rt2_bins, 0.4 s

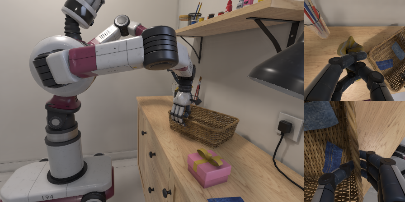R 604 -146 78, -1 0 -100, -90 -44 1, 3, tips 0 -6 145, 23 14 146, 0 15 147, -23 16 147. L 705 115 217, 45 -18 -87, -15 -98 12, 0, tips 0 -7 139, 23 15 139, 0 -19 153, -23 15 139. Camera 289 -844 391, 22 93 -28, 98 -22 3

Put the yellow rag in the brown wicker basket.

0 134 128 128 128 128 128 255 128 128 128 128 128 128 128 128 128 128 128 128 128 128 128 128 128 128 255 128 128 128 128 128 128 128 128 128 128 128 128
